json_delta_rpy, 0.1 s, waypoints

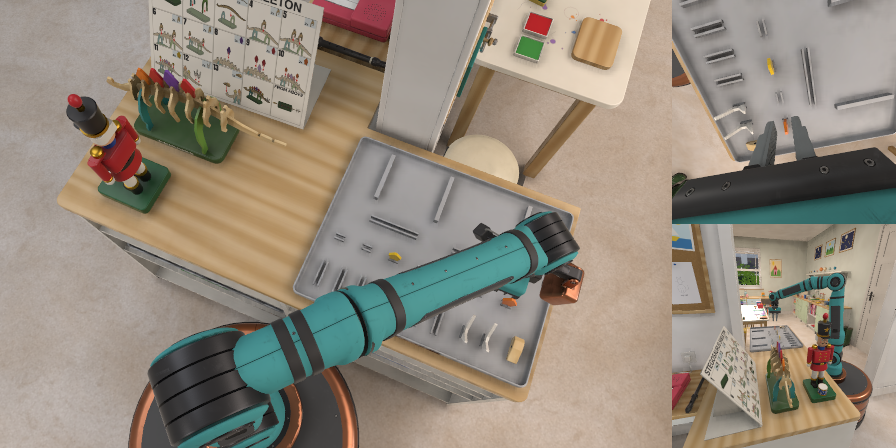R 506 -396 131, 0 1 -100, 100 0 0, 22. Base. Camera 135 -189 1146, 32 13 -94, 39 -92 1

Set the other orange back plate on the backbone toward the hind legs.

{"arm": {"position": {"x": -5.6, "y": -55.0, "z": -49.7}, "rotation": {"roll": -0.4, "pitch": 0.5, "yaw": 0.5}}}
